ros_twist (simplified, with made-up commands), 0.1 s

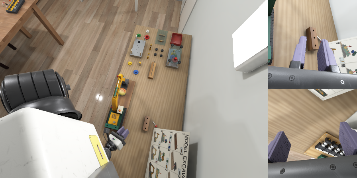R 59 -240 210, -2 -1 -100, 2 -100 1, 94. L 152 97 159, 88 31 -36, 46 -74 49, 24. Base. Head 61 69. Camera 187 48 937, 18 31 -93, 87 -49 0

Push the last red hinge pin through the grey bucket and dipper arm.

right_twist: {linear: {x: 0.000, y: 0.000, z: 0.000}, angular: {x: 0.00, y: 0.00, z: 0.00}}
right_gripper: {position: 0.094}
left_twist: {linear: {x: 0.193, y: -0.095, z: -0.128}, angular: {x: -0.98, y: 0.89, z: 0.95}}
left_gripper: {position: 0.024}
cmd_vel: {linear: {x: 0.000, y: 0.000}, angular: {z: 0.00}}
head: {pan: 0.00, tilt: 0.00}
